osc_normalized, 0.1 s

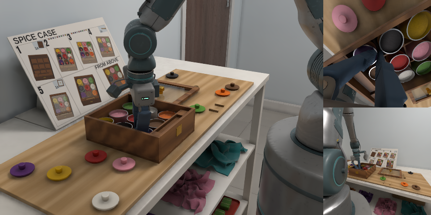R 409 279 858, 9 -6 -99, 84 -53 11, 4. Base. Camera -175 806 1270, 63 -66 -41, -72 -69 0

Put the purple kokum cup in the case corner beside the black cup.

[0.000, 0.000, 0.000, 0.000, 0.000, 0.000, 0.57, 0.000, 0.000, 0.000]
